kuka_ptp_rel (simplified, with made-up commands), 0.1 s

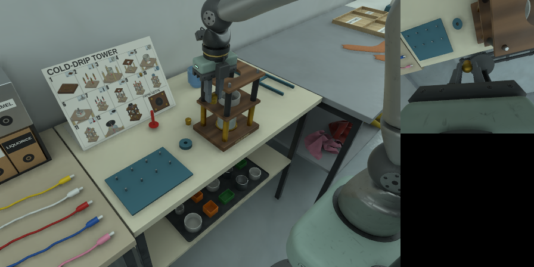R joints -10 15 4 105 -1 61 24, 492 110 263, 0 1 -100, -16 -99 -1, 24. Torso joints 519. Base. Camera 30 561 690, 57 -49 -66, -65 -76 1

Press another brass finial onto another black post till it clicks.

PTP_REL {A1 1.86, A2 -0.82, A3 -0.90, A4 -1.12, A5 0.27, A6 1.95, A7 -2.86}
GRIP(12.5)
